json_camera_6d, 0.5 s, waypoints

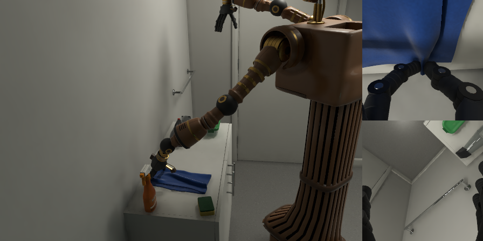R 299 -604 1958, 7 91 41, -84 28 -47, 126, tips 0 -75 145, 23 74 147, 0 74 147, -23 74 147. L -152 293 1587, -38 73 57, -44 40 -80, 1, tips 0 10 146, 23 -91 139, 0 -8 148, -23 -90 139. Camera 946, -7 -91 -41
{"right": {"position": [0.299, -0.604, 1.958], "rotation": [0.545, 0.314, -0.777, -0.836, 0.278, -0.474], "gripper": 0.126, "thumb": [0.000, -0.075, 0.145], "index": [0.023, 0.074, 0.147], "middle": [0.000, 0.074, 0.147], "ring": [-0.023, 0.074, 0.147]}, "left": {"position": [-0.152, 0.293, 1.587], "rotation": [0.814, 0.555, -0.172, -0.443, 0.400, -0.802], "gripper": 0.001, "thumb": [0.000, 0.010, 0.146], "index": [0.023, -0.091, 0.139], "middle": [0.000, -0.008, 0.148], "ring": [-0.023, -0.090, 0.139]}}

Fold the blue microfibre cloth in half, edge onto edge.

{"right": {"position": [0.298, -0.604, 1.958], "rotation": [0.547, 0.313, -0.776, -0.835, 0.278, -0.475], "gripper": 0.126, "thumb": [0.000, -0.075, 0.145], "index": [0.023, 0.074, 0.147], "middle": [0.000, 0.074, 0.147], "ring": [-0.023, 0.074, 0.147]}, "left": {"position": [-0.157, 0.282, 1.568], "rotation": [0.814, 0.554, -0.172, -0.442, 0.400, -0.803], "gripper": 0.000, "thumb": [0.000, -0.016, 0.132], "index": [0.023, -0.082, 0.143], "middle": [0.000, 0.030, 0.123], "ring": [-0.023, -0.080, 0.145]}}
